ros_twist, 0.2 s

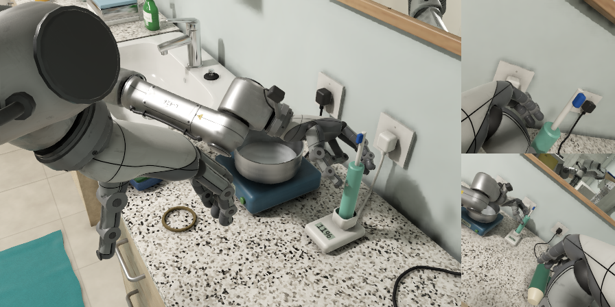R 429 -353 313, 0 0 -100, 100 0 0, 104, tips 9 -10 133, 25 112 135, 7 113 135, -11 113 131. L 823 -241 143, 7 -87 -49, -100 -8 2, 56, tips 13 -15 134, 26 -87 135, 6 -87 135, -11 -43 71. Camera 334 -676 653, 38 70 -61, 88 -48 0

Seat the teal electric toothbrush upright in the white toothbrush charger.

right_twist: {linear: {x: 0.000, y: 0.000, z: 0.000}, angular: {x: 0.00, y: 0.00, z: 0.00}}
right_gripper: {position: 0.104}
right_thumb: {thumb_x: 0.000, thumb_y: 0.000, thumb_z: 0.000}
right_index: {index_x: 0.000, index_y: 0.000, index_z: 0.000}
right_middle: {middle_x: 0.000, middle_y: 0.000, middle_z: 0.000}
right_ring: {ring_x: 0.000, ring_y: 0.000, ring_z: 0.000}
left_twist: {linear: {x: -0.002, y: 0.057, z: 0.038}, angular: {x: 0.00, y: 0.00, z: 0.00}}
left_gripper: {position: 0.056}
left_thumb: {thumb_x: 0.000, thumb_y: 0.000, thumb_z: 0.000}
left_index: {index_x: 0.000, index_y: 0.000, index_z: 0.000}
left_middle: {middle_x: 0.000, middle_y: 0.000, middle_z: 0.000}
left_ring: {ring_x: 0.000, ring_y: 0.000, ring_z: 0.000}
